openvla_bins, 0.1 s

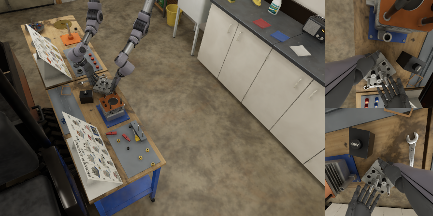R -440 -214 1577, 92 39 8, -30 54 79, 31, tips 55 104 75, 30 145 95, 5 156 98, -20 146 96, -44 122 85. L -402 -202 1574, -96 -12 26, -12 -66 -74, 32, tips 55 -104 75, 31 -145 95, 5 -157 98, -20 -146 95, -44 -122 86. Base. Camera 1256, 9 -61 -78

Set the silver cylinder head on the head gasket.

128 127 126 128 128 128 44 128 128 128 128 128 128 128 127 129 128 127 130 128 128 128 128 127 126 128 128 128 46 128 128 128 128 129 129 128 129 129 128 128 128 128 128 128 128 128 128
